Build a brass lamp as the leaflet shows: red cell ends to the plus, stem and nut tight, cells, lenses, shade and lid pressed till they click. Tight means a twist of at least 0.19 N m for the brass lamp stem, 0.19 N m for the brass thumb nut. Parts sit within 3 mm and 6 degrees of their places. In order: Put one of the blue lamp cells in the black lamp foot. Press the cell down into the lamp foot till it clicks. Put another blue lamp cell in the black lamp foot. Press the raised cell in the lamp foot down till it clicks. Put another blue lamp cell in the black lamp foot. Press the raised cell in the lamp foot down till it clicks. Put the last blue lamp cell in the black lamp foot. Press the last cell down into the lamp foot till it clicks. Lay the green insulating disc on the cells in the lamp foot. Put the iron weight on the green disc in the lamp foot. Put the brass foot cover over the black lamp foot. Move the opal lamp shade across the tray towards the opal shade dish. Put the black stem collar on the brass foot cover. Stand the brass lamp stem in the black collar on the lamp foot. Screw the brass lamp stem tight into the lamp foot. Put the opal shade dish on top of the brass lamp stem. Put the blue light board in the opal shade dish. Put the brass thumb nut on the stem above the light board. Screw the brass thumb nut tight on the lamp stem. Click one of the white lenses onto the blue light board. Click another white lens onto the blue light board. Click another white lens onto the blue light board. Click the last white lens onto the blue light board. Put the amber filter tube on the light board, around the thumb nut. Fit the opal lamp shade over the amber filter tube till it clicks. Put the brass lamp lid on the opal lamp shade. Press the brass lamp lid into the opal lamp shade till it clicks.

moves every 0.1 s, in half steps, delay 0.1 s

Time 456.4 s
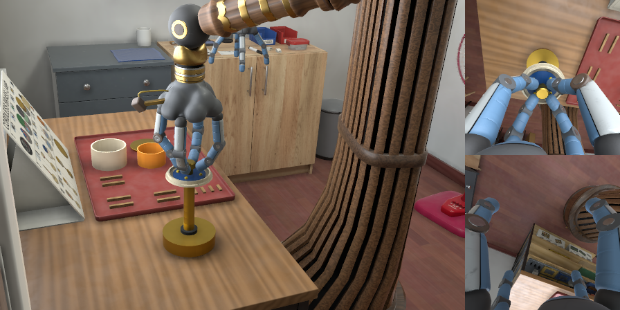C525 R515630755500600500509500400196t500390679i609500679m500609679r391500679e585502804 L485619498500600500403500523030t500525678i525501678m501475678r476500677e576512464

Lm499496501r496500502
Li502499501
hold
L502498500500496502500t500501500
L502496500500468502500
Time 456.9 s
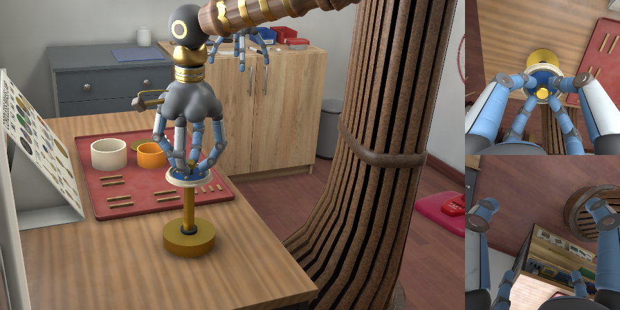C525 R515630755500600500509500400196t500390679i609500679m500609679r391500679e585502804 L485619498500600500403500523039t500529679i529500679m500471679r471500679e576512464

L502498500500430500500i501500500e498500500
L502498500500412500500
L502498500500408500500e498500500
L502500500500406500500
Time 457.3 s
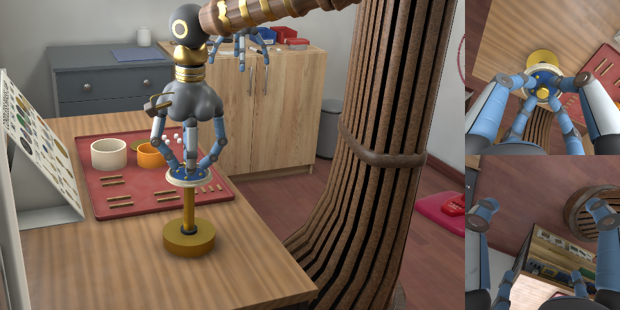C525 R515630755500600500509500400196t500390679i609500679m500609679r391500679e586502804 L485619498500600500402500478040t500530679i529500679m500471679r471500679e577512464

L502500500500408500500e496502500
L502498500500408500500
L502498500500408500500e498498500
L504498502500408502500
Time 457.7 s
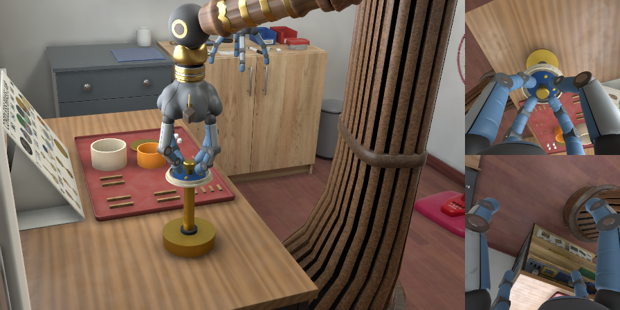C525 R515630755500600500509500400196t500390679i609500679m500609679r391500679e586502804 L485619497500600500441500419040t500530679i530500679m500471679r471500679e577512464

L502498502500408500500e502502498
L502500500502408500500
L502500500500408500500e496504500
L502498500500408500500
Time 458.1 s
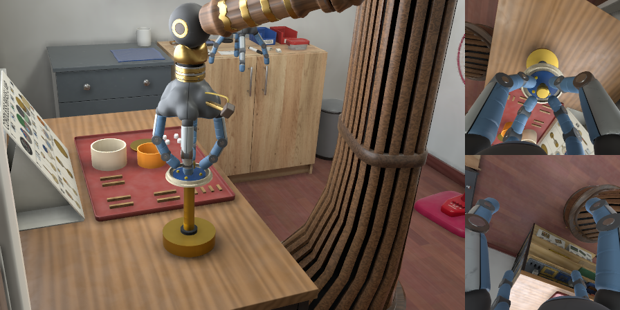C525 R515630755500600500509500400196t500390679i609500679m500609679r391500679e586501804 L485619498500600500508500400040t500530679i530500679m500471679r471500679e577513464

L502498502500408500500e498500500
L504500500500406500500
L502498500500408500500e498500500
L502498500500408500500
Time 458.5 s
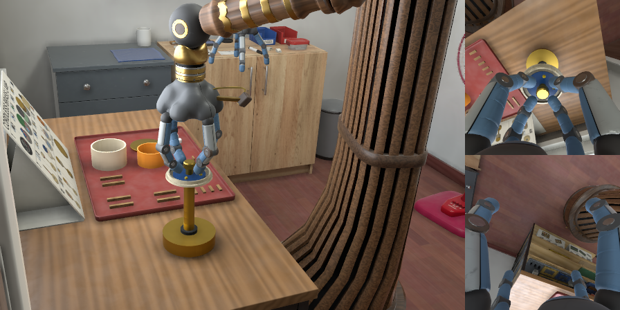C525 R515630755500600500509500400196t500390679i609500679m500609679r391500679e586502804 L485619498500600500572500431040t500530679i530500679m500471679r471500679e577514464

L502498502500408500500e502502498
L502498500500408502500
L502500500500408502500e500502500
L502500502500408500500
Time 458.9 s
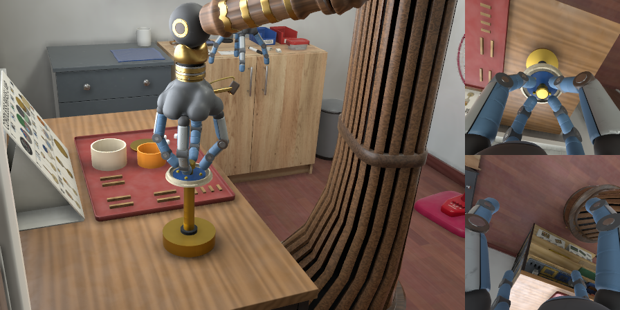C525 R515630755500600500509500400196t500390679i609500679m500609679r391500679e585501804 L485619498500600500600500495040t500530679i530500679m500471679r471500679e578514464

L502498502502408500500e498504500
L502498500502408500500
L502498500500408500500e498502500
L502498500500408500500
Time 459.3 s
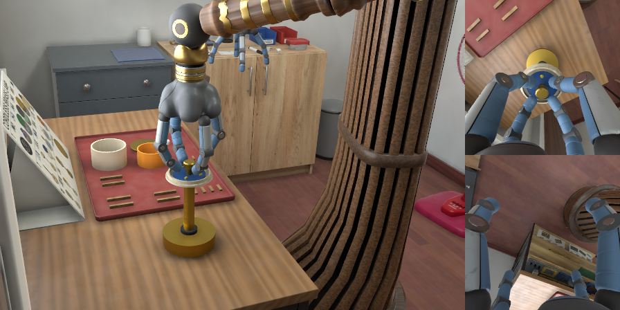C525 R515630755500600500509500400196t500390679i609500679m500609679r391500679e585502804 L485619498500600500579500562040t500530679i530500679m500471679r471500679e578515464

L502498500500408500500
L502498500500406502500e500504500
L502498502500408502500
L502498502500408500500e496504500
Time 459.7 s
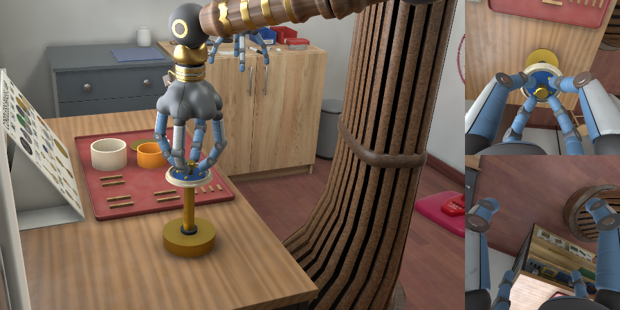C525 R515630755500600500509500400196t500390679i609500679m500609679r391500679e586502804 L485619498500600500518500598040t500530679i530500679m500471679r471500679e578516464

L502500500500408500500
L502500500500408500500e498504500
L502500500500408500500
L502498500500422500500t500496500i496500500m500504500r504500500
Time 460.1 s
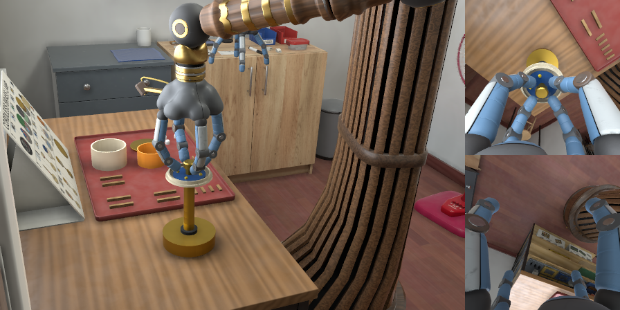C525 R515630755500600500509500400196t500390679i609500679m500609679r391500679e585502804 L485619498500600500449500586040t500530679i530500679m500471679r471500679e578517464

L502498500500458500500t500491500i490500500m500509500r510500500e498500500
Lt500489500i488500500m500511500r512500500
Lt500499500i498500499m500502499r503500499
Lt500496498i493500496m500507496r508500496
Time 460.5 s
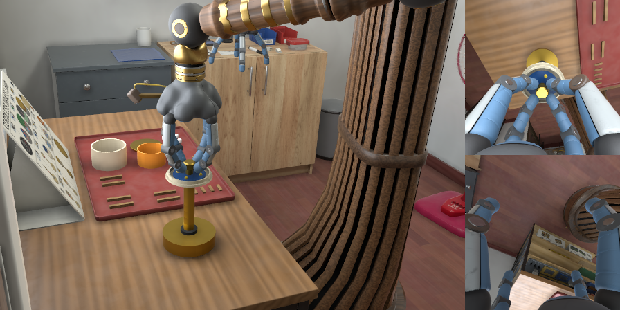C525 R515630755500600500509500400196t500390679i609500679m500609679r391500679e586502804 L485619498500600500422500562024t500522679i522500679m500477679r478500679e578517463

Lt500492495i487500492m500512493r512500492
Li486500493m500513494r513500493
hold
L502498502500516500500i488500494
